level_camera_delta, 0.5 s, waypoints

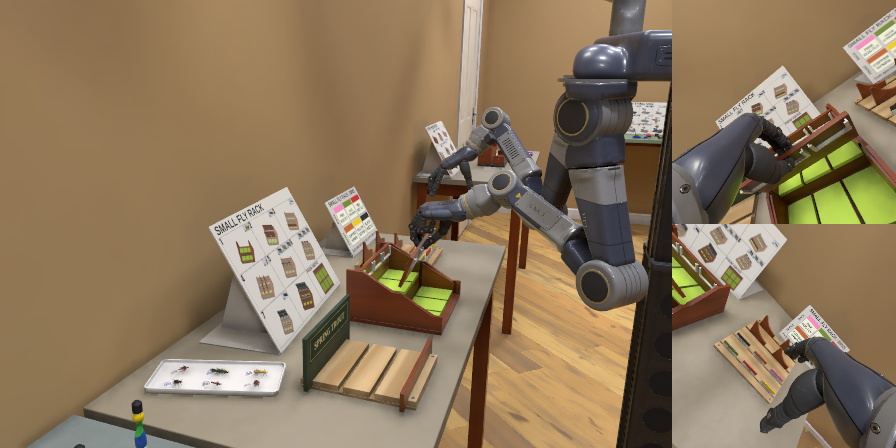R 341 358 1659, 0 100 0, -99 0 12, 96, tips 15 -12 123, 21 106 124, 4 106 125, -13 107 122, -28 104 102. L 202 400 1304, -36 92 17, 86 40 -32, 3, tips 15 -36 124, 24 -54 125, 7 -54 125, -10 -43 56, -22 -42 51. Base. Camera 576, 0 26 96, 100 0 0

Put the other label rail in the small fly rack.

R500500500t500500500 L496512502497500501497t501480492i497509496m499510495r500500500l500500500 B500500500
